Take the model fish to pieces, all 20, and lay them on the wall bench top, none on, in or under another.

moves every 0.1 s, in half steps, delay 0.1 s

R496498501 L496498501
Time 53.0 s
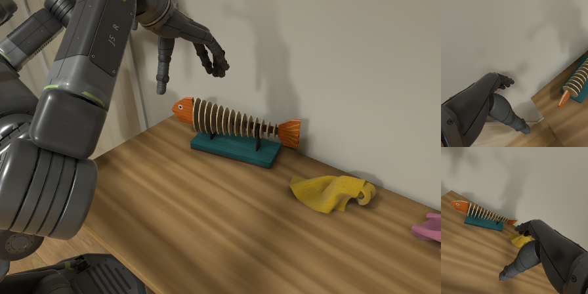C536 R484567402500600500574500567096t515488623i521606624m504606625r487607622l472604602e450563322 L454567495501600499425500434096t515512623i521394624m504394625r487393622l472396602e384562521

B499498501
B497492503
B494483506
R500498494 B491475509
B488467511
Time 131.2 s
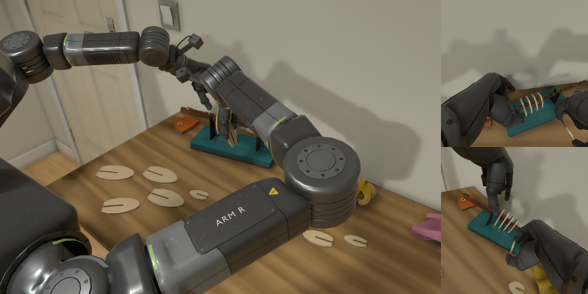C536 R501622433496600502542500591019t515523624i514571625m507543570r490541563l478539557e531577339 L496616463539590481457500410037t515489624i515417626m506457574r490460566l479461560e387574447

R464574455482500466500 L501548497
R467570469483500468500 L499532498
R473564483483500468500 L499514498e502502499
R477556495486500469500t499503500i501496500r500500499l500500499
R482542502491500478500t500501500i501499500
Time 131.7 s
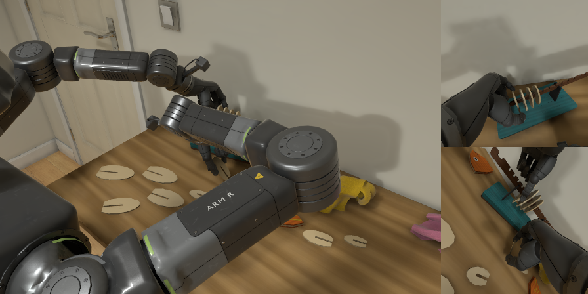C536 R495641424525596488542501591019t515523624i514571625m507543570r490541563l478539557e525579351 L497625463540590482457501410037t515489624i515417626m506457574r490460566l479461560e387577448

R485530505t500499500i500501500r500500501l500500501
R491518503t501499500r500500501l500500501
R494508502t500498500i499502500
R496496499t500497500i499503500
R497482499501500502500t500494500i500506500m500500501e497486499
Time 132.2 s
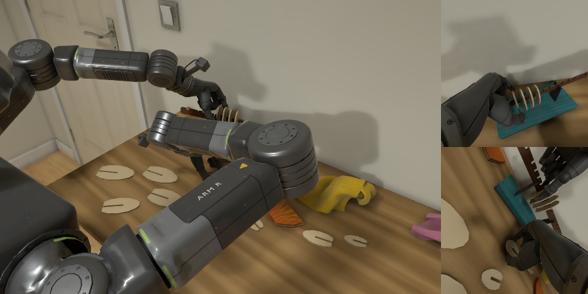C536 R492647425531594485543501590022t515521625i514573625m507543570r490541563l478539557e522581355 L497625463540590482457501410037t515489624i515417626m506457574r490460566l479461560e387577448

R504458501506500511500t500494500m500500502r500500502l501500501
R514434504511500522500m500500503l501500502
R527414510514500531500m500500503
R537408515515500533500r500500502
R549408526516500535500l500500501e531492441
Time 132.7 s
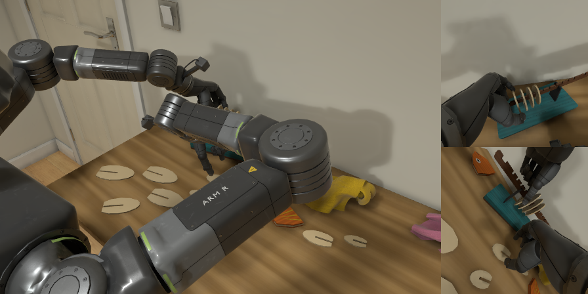C536 R495633427516598492543500591031t515515625i515578625m507543573r490541565l479539559e528577344 L497625463540590482457501410037t515489624i515417626m506457574r490460566l479461560e387577448

R557416532516500535500e524498452
R566426539516500535500m500500501e520510464
R569438543518500534500e515516476
R571452544518500534500
R573462543518500534500 L497498499
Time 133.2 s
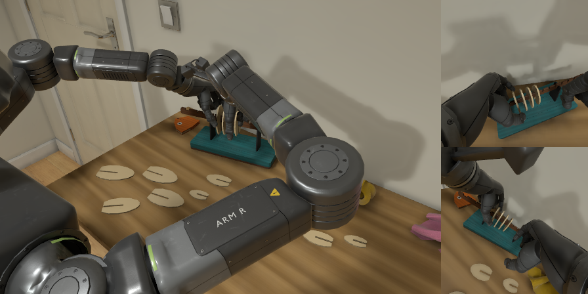C536 R510614437485599506542500591031t515515625i515579625m507543574r490541566l479539560e533579336 L497625463540590482457501410037t515489624i515417626m506457574r490460566l479461560e387577448

R562478534517500532500
R544490525516500530500
R521496512511500520500
hold
R497498499
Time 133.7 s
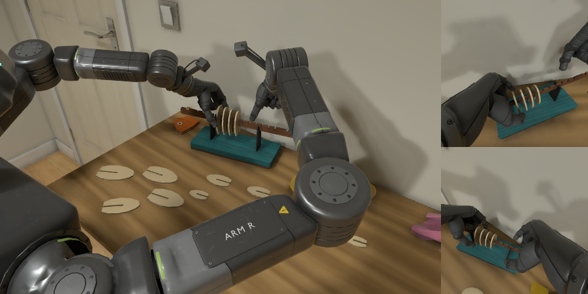C536 R522610444462591518542500591031t515515625i515579625m507543574r490541566l479539560e534585335 L497625463540590482457501410037t515489624i515417626m506457574r490460566l479461560e387577448

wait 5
R497496499
hold
L498498501
hold
hold
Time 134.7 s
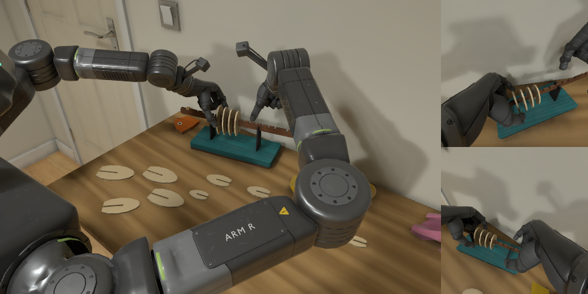C536 R521610444463591518542499591031t515515625i515579625m507543574r490541566l479539560e534585335 L497625463540590482457501410037t515489624i515417626m506457574r490460566l479461560e387577448

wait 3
L497496499
hold
hold
L497498499
Lt500497500i500502500
Lt500492500i500508500
Lt500499500i500501500
Lt500496500i500503500m500500498r500500499l500500499
Lt499500500i500503499m500499500r500500501l500499500
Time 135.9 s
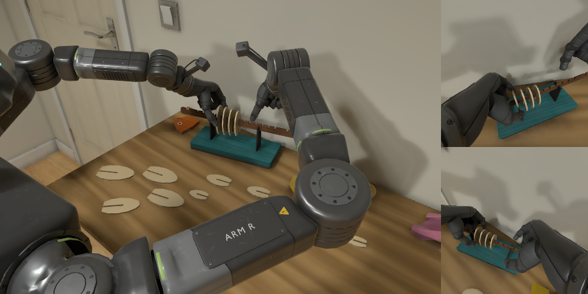C536 R521610444463591518542499591031t515515625i515579625m506543574r490541566l479539560e534585335 L497625463540590482457501410032t515485624i515420626m506457574r490460566l479461560e387577448

Lt500496500i500505499l500499500
Lt500496500i500505500m500500501r500500501l500500501
Lt500499500i500501500
Lt500497500i500503500m500501498r500500498l500500498
Lt500496500i500504500m500500497r500500497
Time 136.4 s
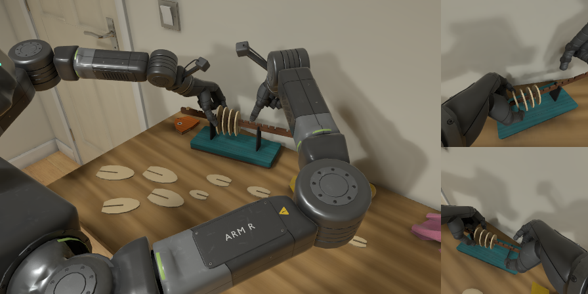C536 R521610444463591518542499591031t515515625i515579625m507543574r490541566l479539560e534585335 L497625463540590482457501410029t515484624i515424625m506457574r490460566l479461560e387577448

Lm500500497
Lm500500497r500500497l500500498
L497496499r500499498
L497486499i501504499
L497472499
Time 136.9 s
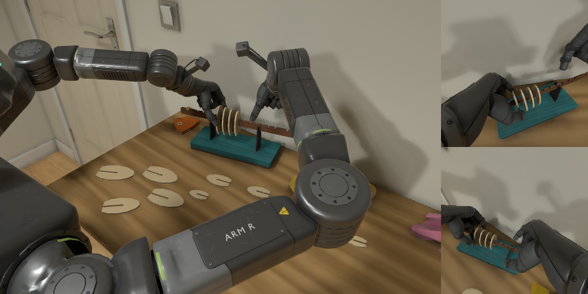C536 R521610444463591518542499591031t515515625i515579625m507543574r490541566l479539560e534585335 L497625463540590482457501410028t515483625i515424626m506457570r490459562l478460556e387577448

L497450499
L497436499
L497434499e503470491
R494498502 L492438496501500502500
R476494523 L468450492503500508500
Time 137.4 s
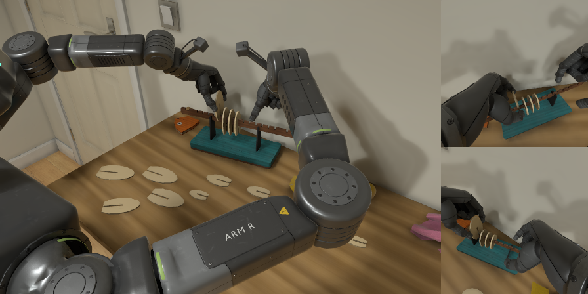C536 R521610444463591518542499591031t515515625i515579625m507543574r490541566l479539560e534585335 L497611463539590482457501410028t515484625i515424625m506457569r490459562l478460556e387570446

R454494545 L438466485507500515500
R441512557500500500500e471494558 L409490480511500522500
R444540552 L393510476511500526500
R462558532 L393524474511500528500e441482499
R481560513 L403530475511500528500e450482495
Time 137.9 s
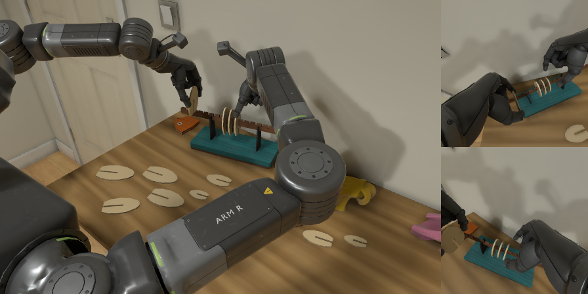C536 R510616456463591517542500591031t515515625i515579625m507543574r490541566l479539560e529586347 L474610459523597490457501410028t515484625i515424625m506457569r490459562l478460556e373564446

R494548500 L423530477510502524500
R499534496 L444526483508502518500
R499516498 L468516492
hold
hold
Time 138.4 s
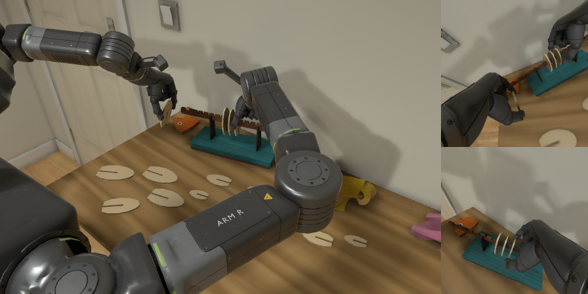C536 R509624456462591518542500591031t515515625i515579625m507543574r490541566l479539560e529590346 L461615456511599496456501410028t515484625i515424625m506457569r490459562l478460556e366563446

hold
hold
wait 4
L473504490503500509500
L446512484509500520500
L426528480512498523500
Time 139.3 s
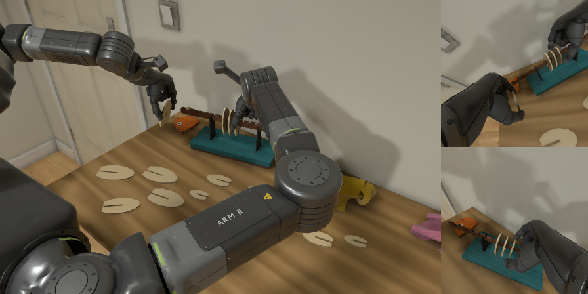C536 R509624457462591518542500591031t515515625i515579625m506543574r490541566l479539560e529590346 L458616455506600497456500410028t515484625i515424625m506457569r490459562l478460556e365562445

L420546480512498523500
L424562481510500524500e481504500
L433572482510500524500
L450576483511500526500
Rt500503500i500497500 L470574485510500524500
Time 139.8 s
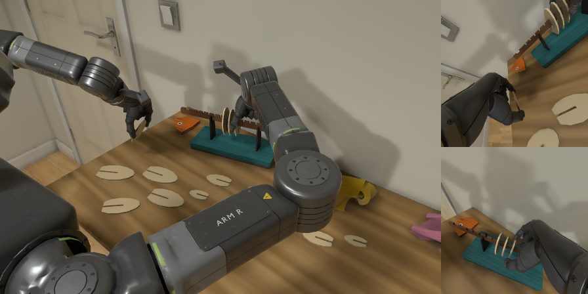C536 R509624456463591518542500591031t515515625i515579625m507543574r490541566l479539560e529590346 L439630452486599508457501410028t515484625i515424625m506457569r490459562l478460556e361564446

Rt500509500i500491500 L491566486509500522500
Rt501503500i501498500 L507554489510500518500i500502500
Rt501504499i501496499m500500498r500500498l500500498 L514542491506500513500t500499500i500501500
Ri500498500m500501500r500499500l501500500 L514532491t500501500i500499500e540508501
Rt500504499i500495499m500500498r500500499l500500499 L508520493t500502500i500499500
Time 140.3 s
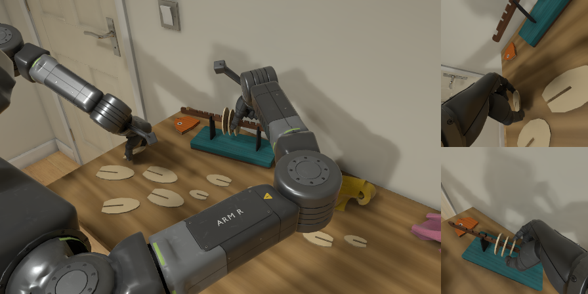C536 R509624457462591518542500591023t515520624i515573625m507543573r490541565l479539559e529590346 L438645449471594514457500410028t515483625i515424625m506457569r490459562l478460556e374568447

R499494498m500500498r500500498l500500499 L505508496t500503500i500498500
R499478498m500500497l500500498 L501496497t500503500i500497500
R497456499i500497500r500500497l500501498 L502482499499500498500t500504500i500495500m500500502r500500502l500500502
R497430499m500500498 L509456503496500489500m500500503
R500420494 L523434507491500480500t500501500m500500504r500501503
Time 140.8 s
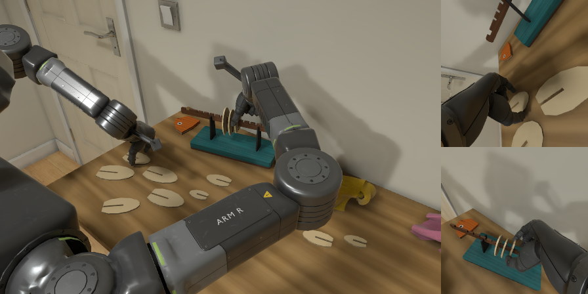C536 R509619457462591518542500591022t515520624i515572625m507543571r490541563l479540557e529587347 L439645449471595514457500410034t515488625i515420625m506457570r490459563l478461557e374567447

R519432475499502496500 L540418512487500475500r500500502l501500501
R541454453495504491500 L558414517486500471500r500500502l501500501e477480493
R562476433491506486500e522478453 L573418518486500471500r500500501
R571488422489506485500e525480441 L582426519488500470500m500500501
R576496418489506485500e525486435 L587436520487500468500
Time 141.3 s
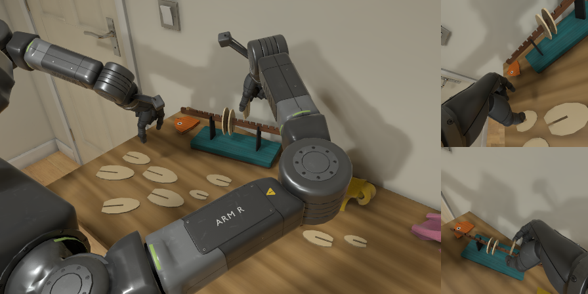C536 R519607446470594515545500589022t515520624i515572625m507543570r490540562l478540556e532580338 L454626452494600503457500410035t515488625i515418625m506457574r490459566l479461559e370563446

R577502415488506483500e523494436 L590444523486500469500
R575508416488506483500e521500436 L594452524486500469500
R575514416488506483500e518502435 L596462523487500468500
R574518419488506483500 L599474524487500468500
R575516420490506482500 L601482524487500468500
